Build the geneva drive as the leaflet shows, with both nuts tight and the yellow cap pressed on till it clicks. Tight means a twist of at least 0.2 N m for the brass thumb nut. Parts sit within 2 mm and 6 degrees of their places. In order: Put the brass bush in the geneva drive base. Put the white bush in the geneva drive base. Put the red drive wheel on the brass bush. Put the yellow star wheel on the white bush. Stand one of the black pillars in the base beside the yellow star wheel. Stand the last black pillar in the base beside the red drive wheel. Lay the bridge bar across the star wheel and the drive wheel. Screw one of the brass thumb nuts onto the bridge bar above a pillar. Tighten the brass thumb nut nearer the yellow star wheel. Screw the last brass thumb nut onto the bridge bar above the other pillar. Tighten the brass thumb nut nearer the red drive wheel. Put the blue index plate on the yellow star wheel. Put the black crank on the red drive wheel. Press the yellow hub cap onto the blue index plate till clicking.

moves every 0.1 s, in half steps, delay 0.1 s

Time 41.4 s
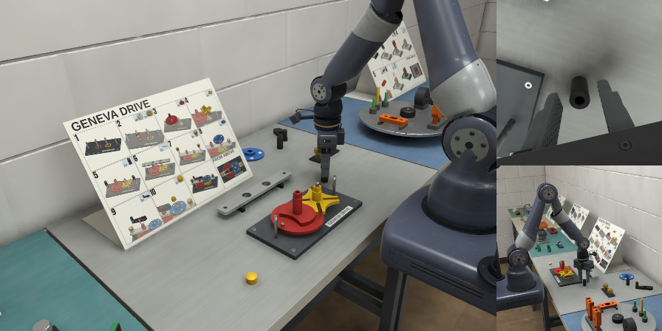C528 R545635488500600500515500599040e575503457

hold
R500498498500500500460
hold
hold
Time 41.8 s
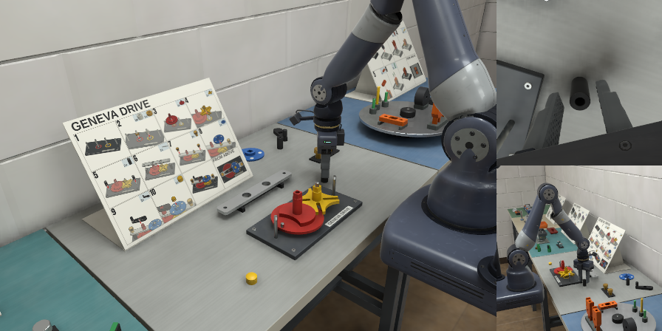C528 R545635488500600500515500599028e574503457

hold
hold
hold
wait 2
R502478496500496500500
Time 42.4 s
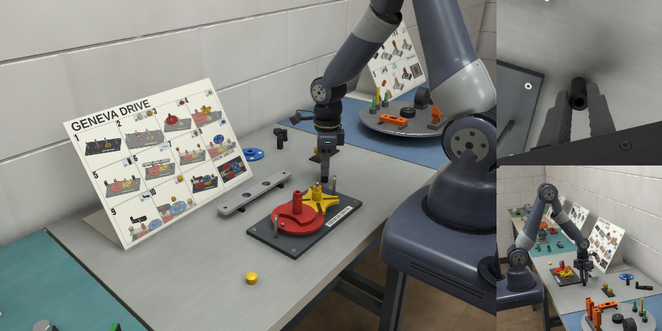C528 R545635488500600500515500599019e574503457

R502454490500488500500
R503436470500470502500
R505430448498452500500
R505432432498446500500
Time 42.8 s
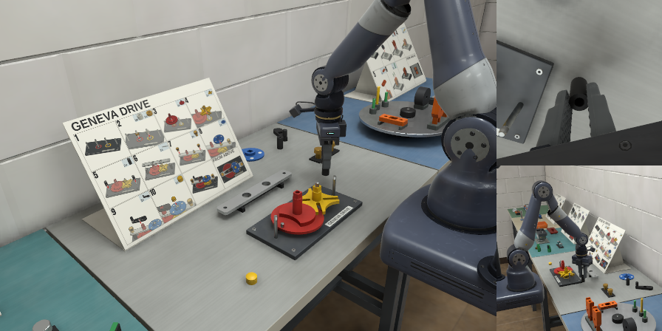C528 R545624484500600500499500600019e583497446

R503440428500446500500
R503456432500452500500
R503474440498460500500
R503502462498476500500
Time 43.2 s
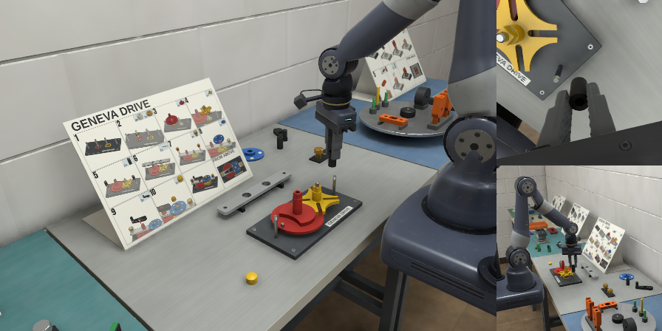C528 R546613469500600501461499592019e593492433

R502520482
R502518496500498500500
hold
R500500500
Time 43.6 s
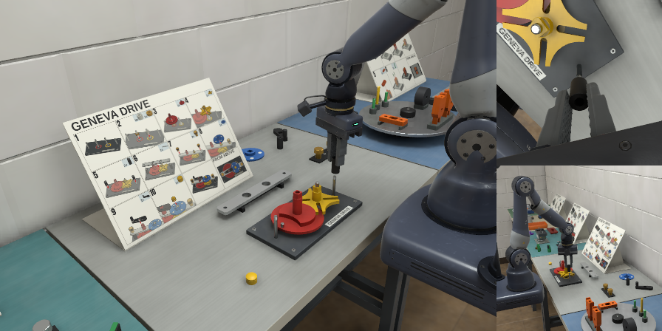C528 R547615465500600500454500589019e592493433

hold
hold
R500504500
R500508500
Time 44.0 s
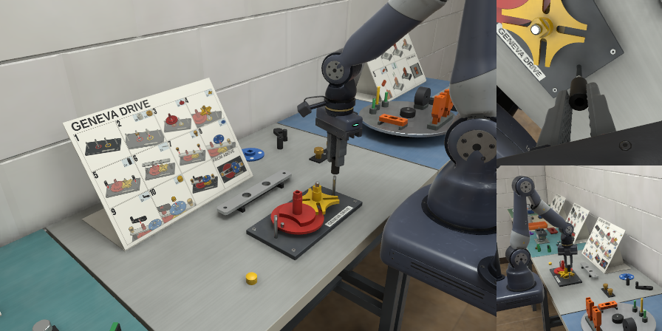C528 R547616465500600500454500589019e592493433

R500510500
R502510500
R502510500
R502508500
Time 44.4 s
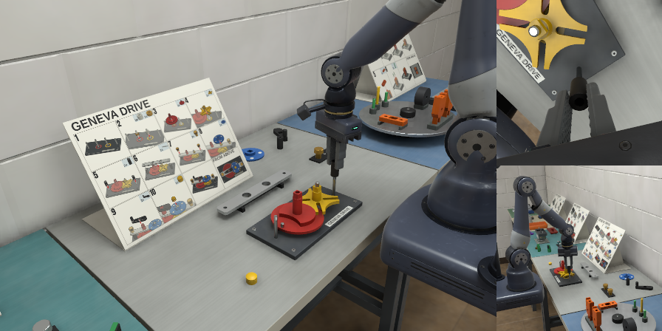C528 R546618465500600500454500589019e590493434

hold
hold
hold
R500518500
R500538500
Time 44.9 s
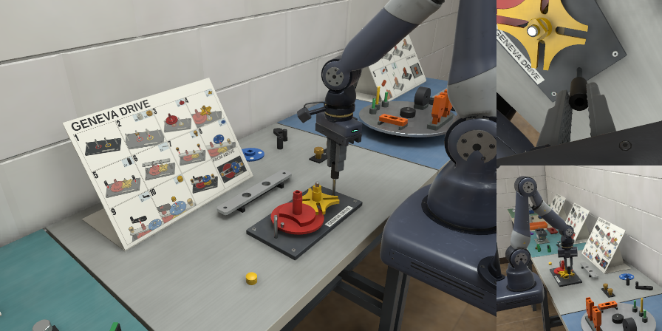C528 R547619465500600500454500589019e589493435

R500548500
R500546500
R502538500
R502526500
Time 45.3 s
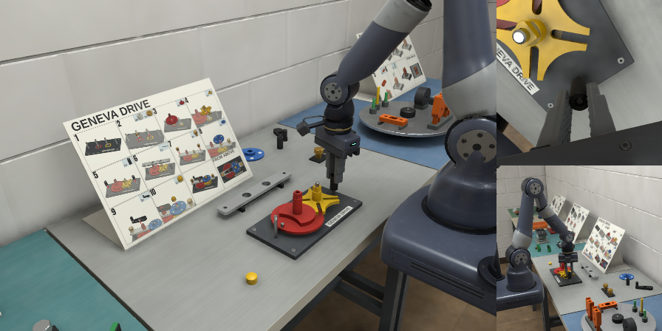C528 R546629465500600500454500589019e579497442

R502512500
hold
hold
R500500500498500500513
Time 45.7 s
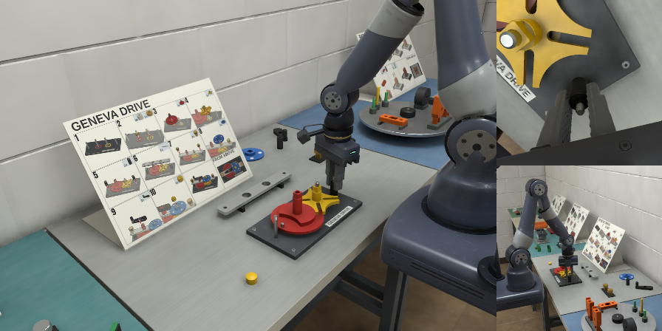C528 R547632465500600500454500589019e578498443

hold
R502498500500500500500
R502498500
hold
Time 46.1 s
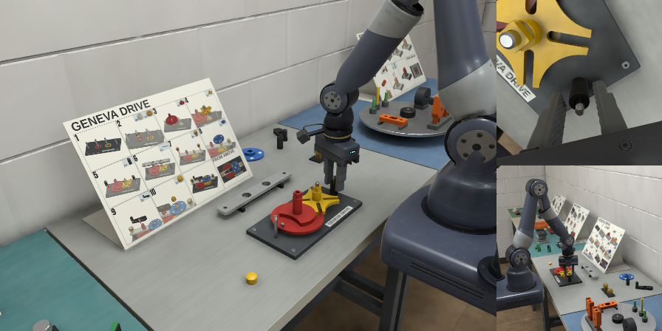C528 R547632465500600500454500589032e578498443

hold
R500474500
R500448506500500500508
R491438534500498500500
R481446568
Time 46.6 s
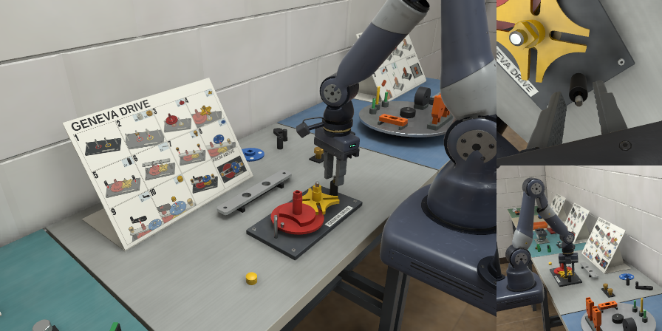C528 R546626465500600500454500589033e582496440

R470464597500498500500
R466484609500496500500
R464498615500496500500
R464502615502496500500
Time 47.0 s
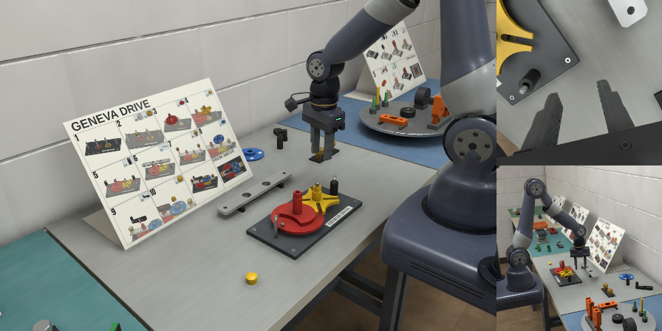C528 R540618484500600499452500588040e582497446

R464504619502494500500
R464504617
R464504613500496500500
R464504615502496500500
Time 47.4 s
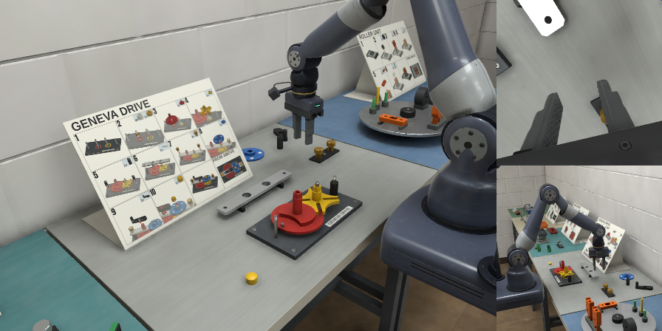C528 R531619510500600499449500586040e574506461

R466508611502496500500
R466512607502496500500
R470520591502496500500
R479526572
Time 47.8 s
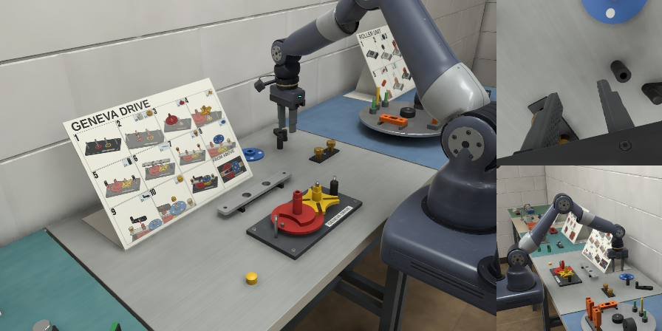C528 R522621537501600499446501584040e565523480

R487532542
R496532516
R500518504
hold
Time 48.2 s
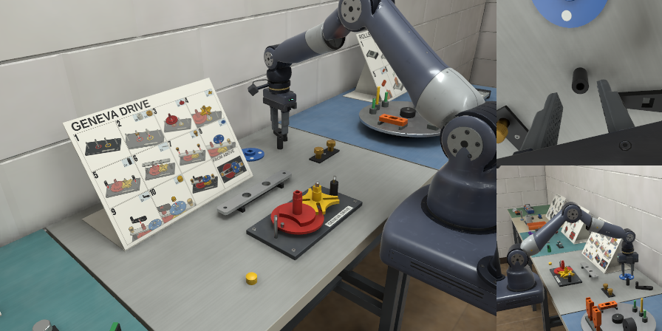C528 R519627545501600500445501584040e563530484

hold
hold
R500498498
hold
R500498496
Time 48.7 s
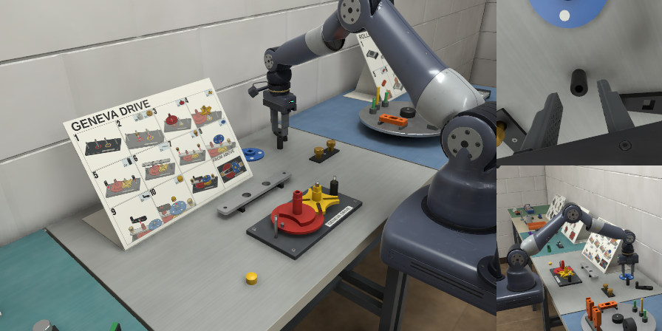C528 R519628545500600500445500584040e563530484

hold
hold
hold
R502514500
R502530502
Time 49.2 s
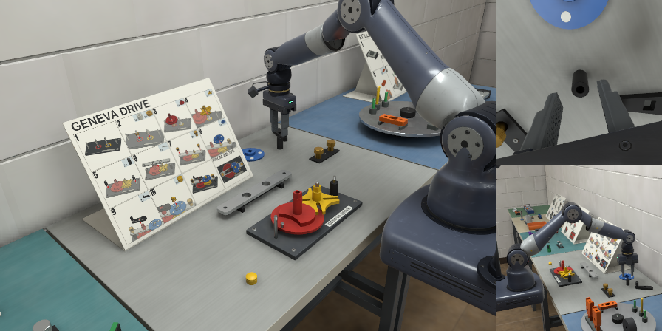C528 R519628545500600500445500584040e563530484

R502532500
R502522498
R502512498
hold
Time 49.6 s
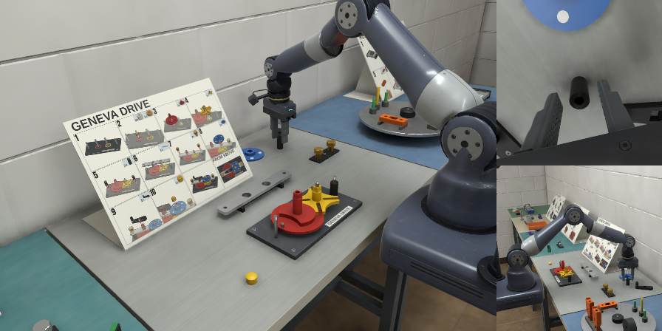C528 R519635545500600500445500584040e562533486

hold
R502498500500500502460
hold
R502498498
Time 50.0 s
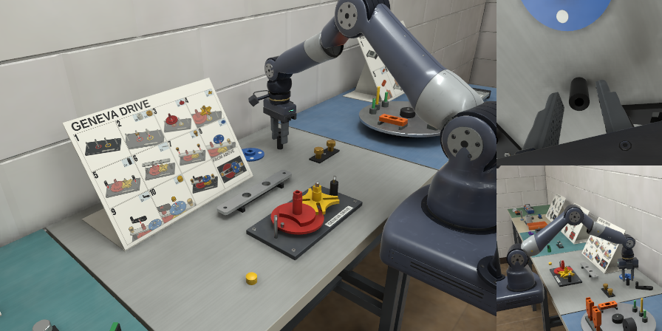C528 R519635545500600500446500584028e562533486

hold
hold
hold
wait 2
R500476488500498500500
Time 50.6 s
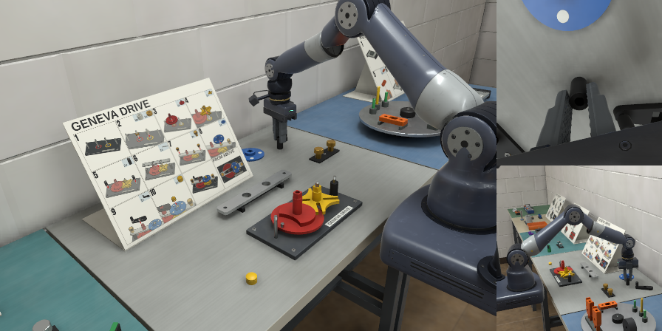C528 R519635545500600500445500584019e562533486

R499454472
R493450436500498500500
R490458402500496500500
R488464384500494500500
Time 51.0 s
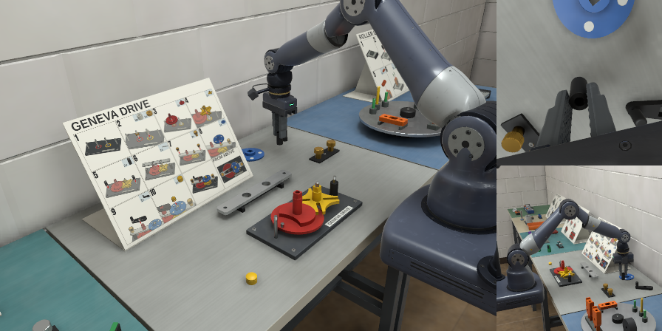C528 R518627535499600500444499583019e563525480

R488470378498494500500
R488476376498494500500
R488478376498494500500
R486480378498492500500
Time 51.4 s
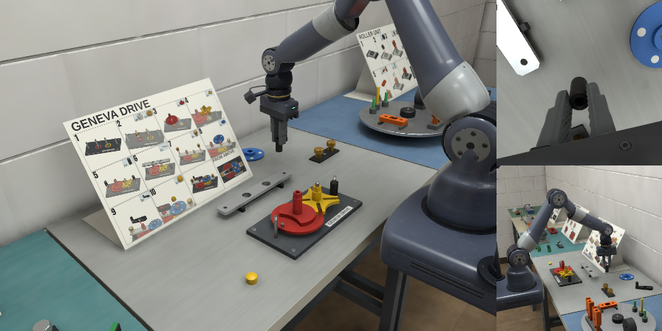C528 R515620505500600500440499580019e565509460

R486480378498492500500
R488478378500494500500
R488478378500494500500
R486478376498494500500
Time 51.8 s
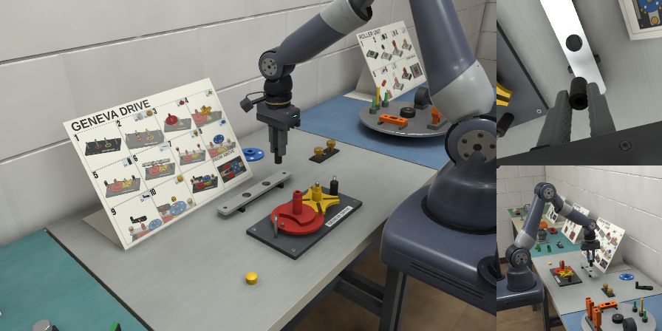C528 R513616481500600501436499577019e567503449

R488480380498494500500
R488480376498492500500
R486480378498492500500
R486484380498494500500
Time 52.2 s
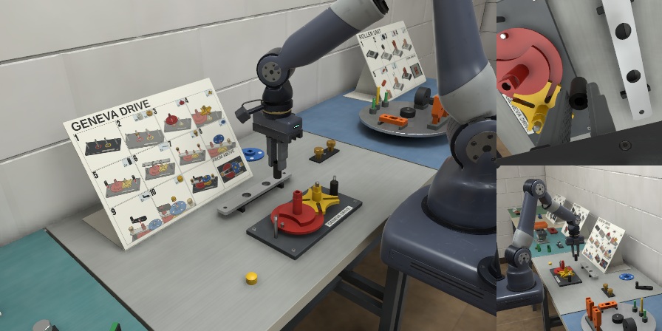C528 R510612454500600501432499573019e571499436

R486488382498494500500
R488496396
R492508416498498500500
R495522450498498500500
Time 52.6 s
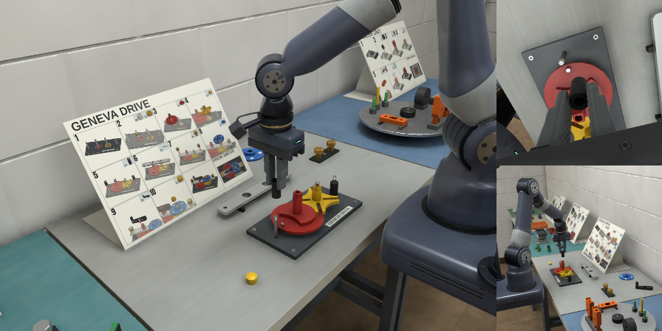C528 R508610430500600501430500571019e573497426

R496528476
R498518492
hold
hold
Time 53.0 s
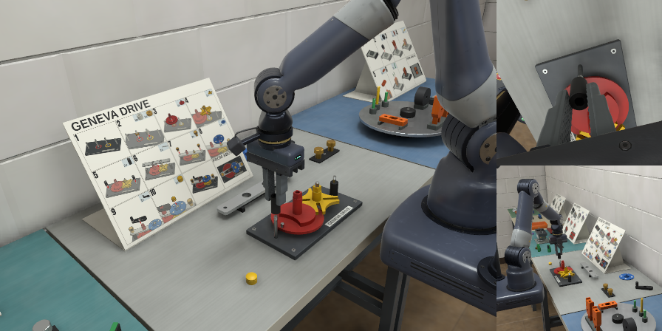C528 R507615424500600500429500570019e569499424

hold
hold
hold
R504500504
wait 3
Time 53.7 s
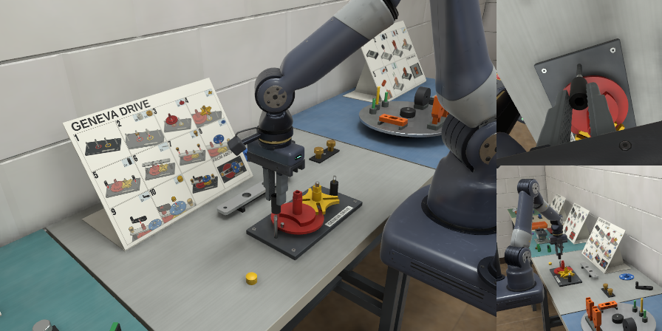C528 R508615425500600500429500570019e569498424

R502500500
R502506500
R502510500
R502510502
R500510502
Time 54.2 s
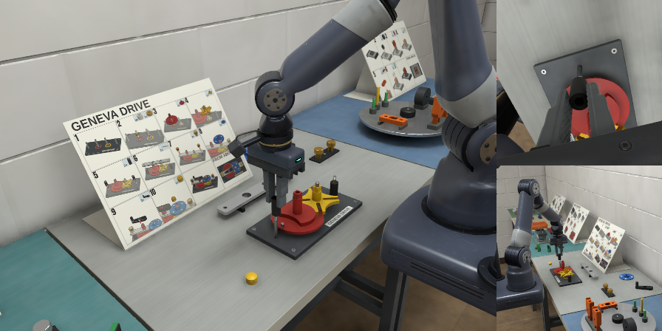C528 R508617425500600500429500570019e568499424

R500510500
R502506500
hold
hold
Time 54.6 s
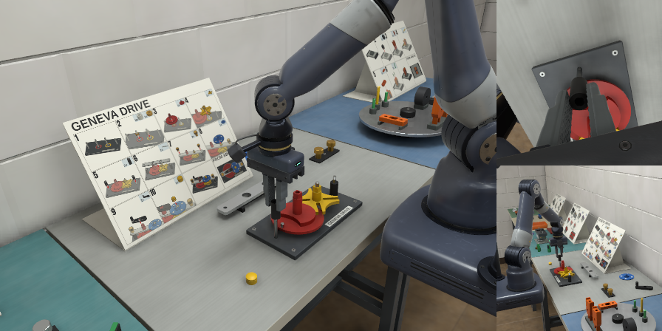C528 R507619425500600500429500570019e567500424

R502518502
R502538502
R502548500
R502564500
R504562500
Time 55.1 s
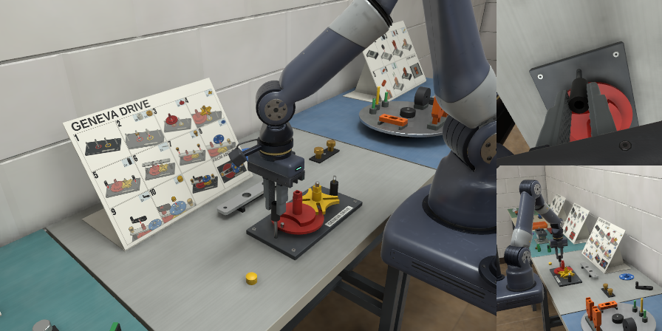C528 R507624425499600500429499571019e561502424

R502538500
R504512500
hold
hold
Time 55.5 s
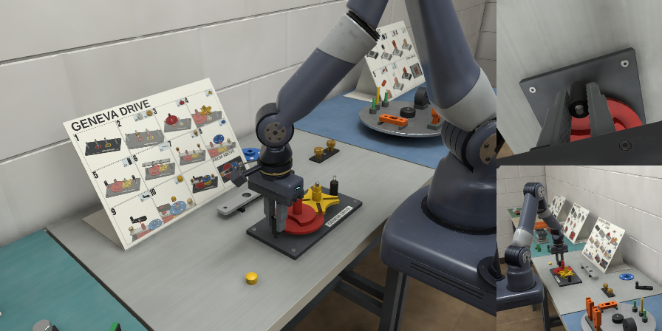C528 R507632425500600500429500571019e557505424

hold
R502500502500500500513
hold
hold
R502498500
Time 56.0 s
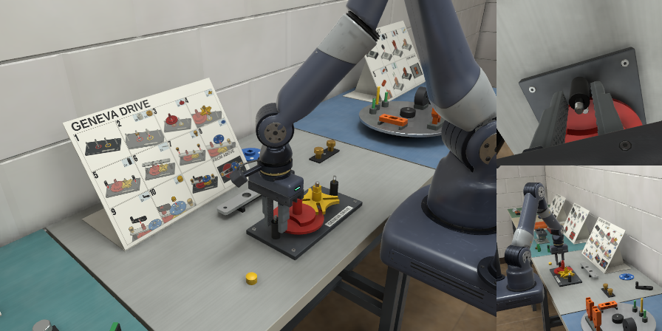C528 R507632425500600500429500571032e557505424

hold
hold
hold
R502472500
R502442506500500500520
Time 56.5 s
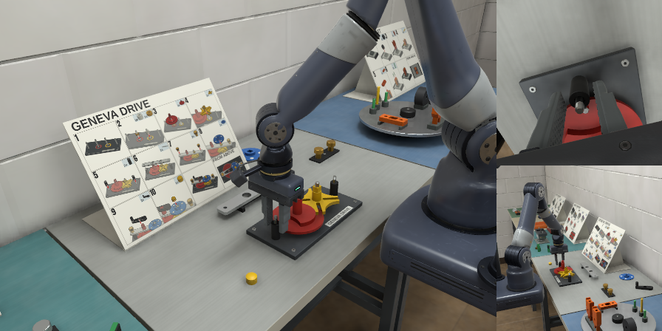C528 R507632425500600500429500570032e557505424

R497422528
R493418556
R486438586
R482464612
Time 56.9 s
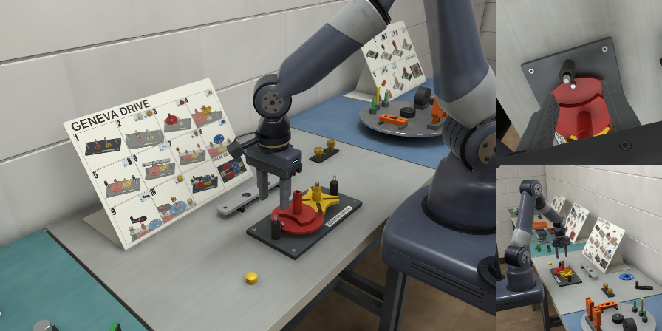C528 R506617431500600500429500570051e567499426

R482492622
R482508622
R482530616
R484550600
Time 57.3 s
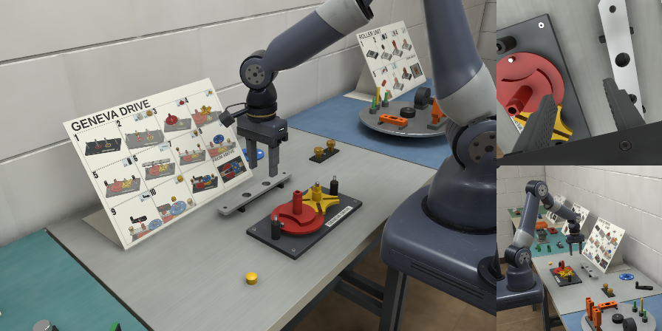C528 R502613456500600499429501570052e565502437

R491566572
R495574542
R498562518
R500544506
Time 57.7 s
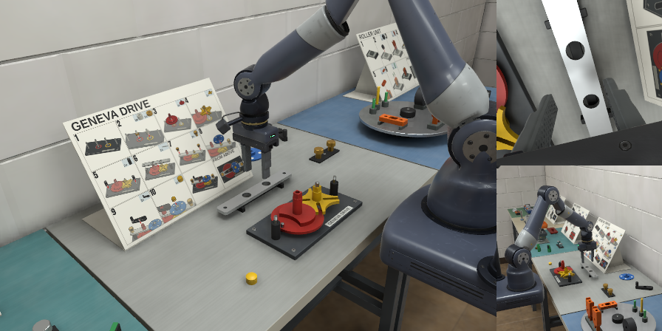C528 R499626472500600499429501570052e555510447

R502522500
hold
hold
hold
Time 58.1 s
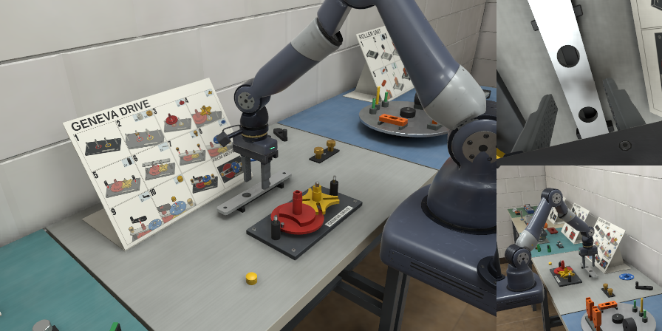C528 R498632473500600500429500570052e552513449

hold
R502516500
R502532500
R502532500
R502522500
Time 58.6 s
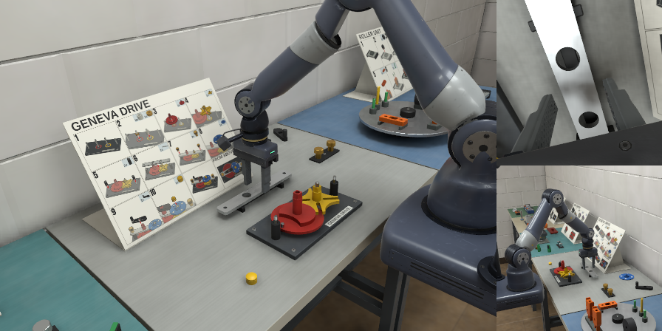C528 R498636473500600500429500570052e550515449

R502512500
hold
hold
R502498500500500502460
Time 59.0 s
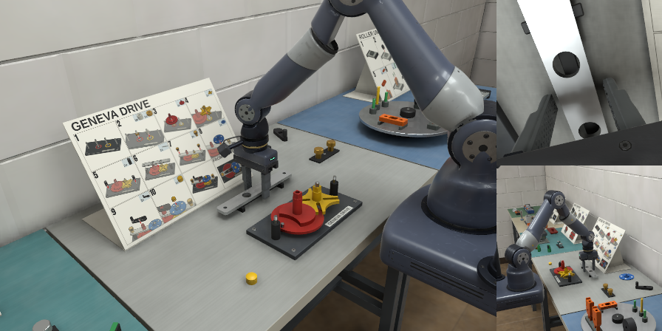C528 R498639473500600500429500570052e548516450

R502498500500500502460
R502498500500500500460
R502498500500500500460
hold
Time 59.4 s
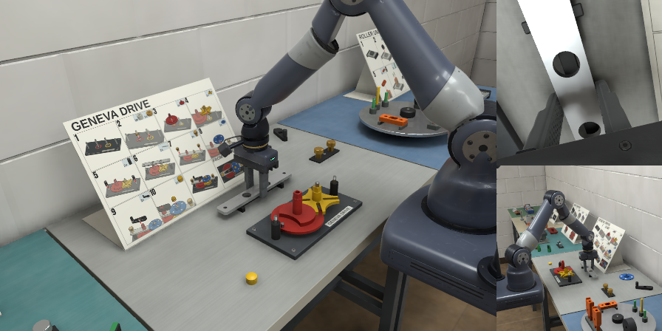C528 R498639473500600500429500570036e549516450

hold
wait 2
R504476496
R510452490
R531436473
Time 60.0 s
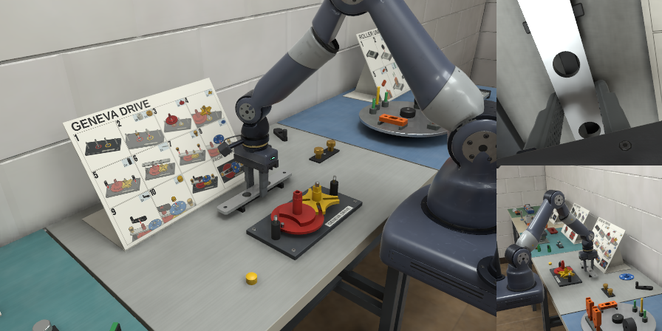C528 R498637473500600500429500570035e550515450

R551428453
R563430439
R571438433
R573448429
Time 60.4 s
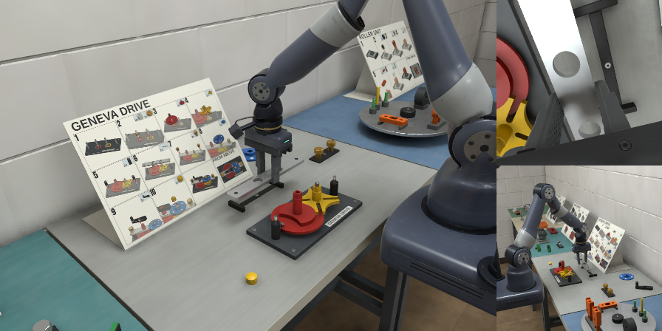C528 R510622462499600500429499570035e567501439

R573456431
R563472441
R553488449
R531510471
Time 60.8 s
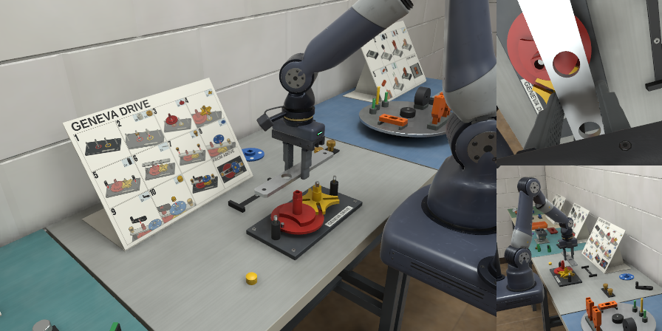C528 R523614449499600500429499570035e580495431

R516522486
R506516496
R502504500
hold
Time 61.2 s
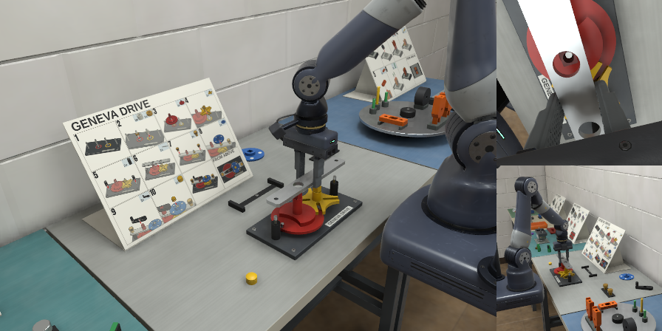C528 R527617445500600500429500570035e581495430

hold
hold
R500502500
R500508498
R500510500
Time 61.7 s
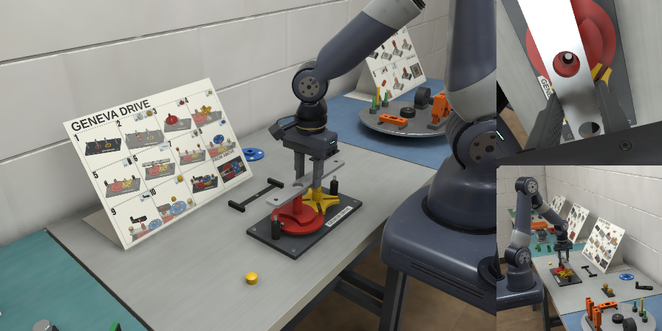C528 R527618445500600500429500570035e580495431

R500510500
R502510500
R502508500
R502508500
